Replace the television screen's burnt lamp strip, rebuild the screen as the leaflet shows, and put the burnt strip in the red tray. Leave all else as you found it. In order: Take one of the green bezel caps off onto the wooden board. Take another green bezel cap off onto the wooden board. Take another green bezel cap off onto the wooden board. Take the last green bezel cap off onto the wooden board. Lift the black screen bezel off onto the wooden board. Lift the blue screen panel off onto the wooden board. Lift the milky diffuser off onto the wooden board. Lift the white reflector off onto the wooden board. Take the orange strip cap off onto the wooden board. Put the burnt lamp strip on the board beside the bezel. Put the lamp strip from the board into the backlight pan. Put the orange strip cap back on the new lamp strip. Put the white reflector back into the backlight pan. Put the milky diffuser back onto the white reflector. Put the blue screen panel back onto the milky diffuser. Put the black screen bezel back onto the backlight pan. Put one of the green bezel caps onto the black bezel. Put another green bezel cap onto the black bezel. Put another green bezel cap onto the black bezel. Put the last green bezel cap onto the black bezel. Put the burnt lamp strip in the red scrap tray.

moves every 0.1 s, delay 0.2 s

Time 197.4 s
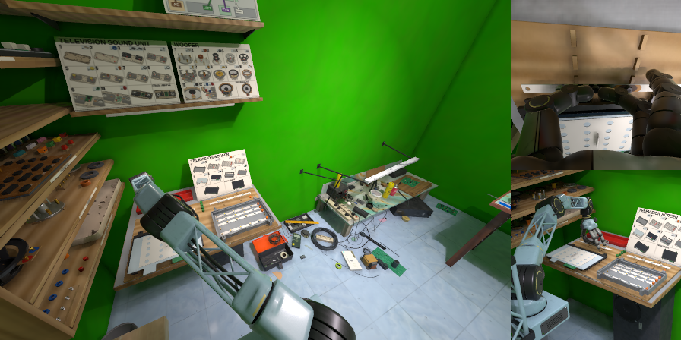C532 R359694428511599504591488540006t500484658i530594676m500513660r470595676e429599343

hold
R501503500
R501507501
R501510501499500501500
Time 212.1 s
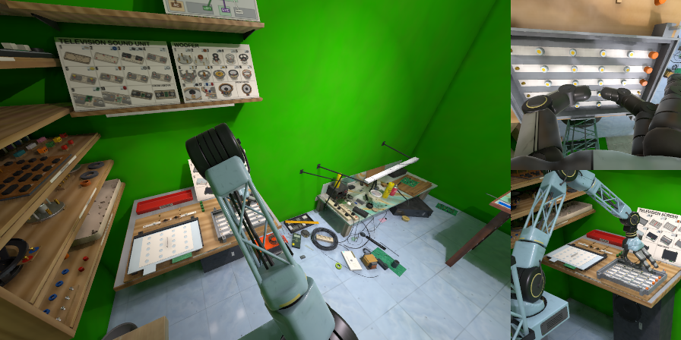C532 R476686443512599505591487540015t500480658i530621660m500518661r470622659e472546349

R515500552503500495500
R514501550503500495500
R511504547503500496500
R509507539503500497500
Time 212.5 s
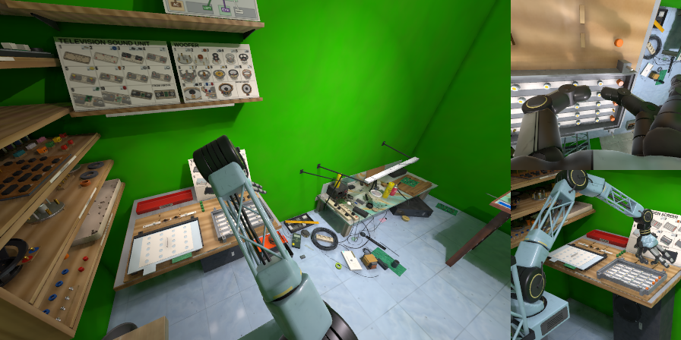C532 R482686465520598507589479540015t500480658i530624657m500518661r470625657e471559361

R507509529503500497500
R504508517
R502507508
R501504503
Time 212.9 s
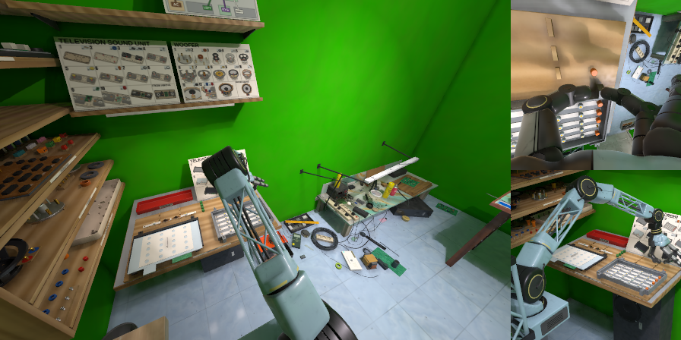C532 R486689483525596510588473539015t500480658i530624657m500518661r470625657e471573372

hold
hold
hold
R501505499
